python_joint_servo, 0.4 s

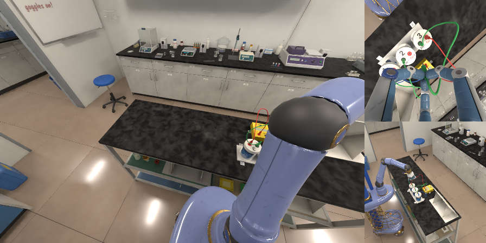R joints -15 23 -66 91 41 83 -75, 474 -187 286, 24 24 -94, 90 30 31, 5, tips 0 -10 131, 9 5 132, -10 5 132. Torso joints 530. Base. Head 15 47. Camera 17 171 704, 66 18 -73, 26 -97 0
arm.servo_j([-0.262, 0.396, -1.150, 1.587, 0.709, 1.449, -1.317])
arm.gripper.move(0.005)
arm.move_thumb(0.000, -0.010, 0.131)
arm.move_index(0.009, 0.005, 0.132)
arm.move_middle(-0.010, 0.005, 0.132)
torso.move(0.530)
base.move(0.000, 0.000, 0.000)
head.move(0.260, 0.821)

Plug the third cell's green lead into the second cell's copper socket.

arm.servo_j([-0.218, 0.440, -1.052, 1.808, 0.776, 1.156, -1.761])
arm.gripper.move(0.000)
arm.move_thumb(0.000, -0.005, 0.128)
arm.move_index(0.000, 0.000, 0.125)
arm.move_middle(-0.001, 0.001, 0.126)
head.move(0.259, 0.821)
